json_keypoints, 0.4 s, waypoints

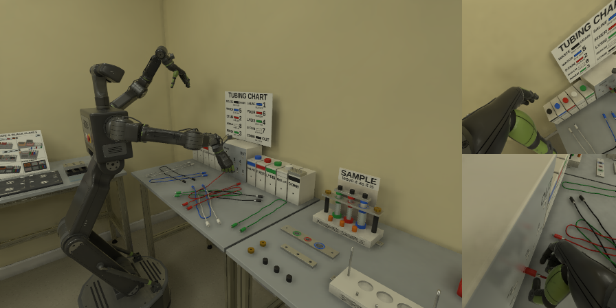R 636 -238 905, 41 38 -83, 0 -91 -42, 17, tips 17 25 106, 17 69 107, 6 44 73, -10 41 63, -22 40 57. L 518 105 1407, 0 0 -100, -100 0 0, 96, tips 15 12 123, 21 -106 124, 4 -106 125, -13 -107 122, -28 -104 102. Base. Camera -270 -1408 1445, 59 75 -28, 78 -62 -1
{"right": {"points": [587.3, -283.8, 1004.6, 636.3, -221.2, 912.8, 636.2, -254.7, 897.3], "thumb": [17.1, 24.5, 106.4], "index": [17.4, 69.4, 107.5], "middle": [6.5, 43.6, 73.1], "ring": [-10.0, 41.1, 63.3], "little": [-21.8, 40.1, 57.0]}, "left": {"points": [518.6, 105.0, 1526.7, 460.2, 105.0, 1406.9, 576.2, 105.0, 1406.5], "thumb": [15.0, 12.0, 123.1], "index": [21.1, -105.6, 124.2], "middle": [4.0, -106.2, 125.3], "ring": [-12.6, -106.9, 121.5], "little": [-28.2, -104.4, 102.2]}, "base": [0.0, 0.0, 0.000]}

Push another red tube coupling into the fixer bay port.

{"right": {"points": [568.4, -287.7, 1011.6, 621.0, -225.3, 921.7, 620.9, -258.9, 905.9], "thumb": [17.2, 24.5, 106.5], "index": [17.2, 68.9, 107.6], "middle": [6.5, 43.9, 73.6], "ring": [-10.0, 41.0, 65.3], "little": [-21.8, 39.8, 58.9]}, "left": {"points": [518.2, 104.3, 1526.9, 459.8, 104.3, 1407.1, 575.8, 104.4, 1406.7]}}
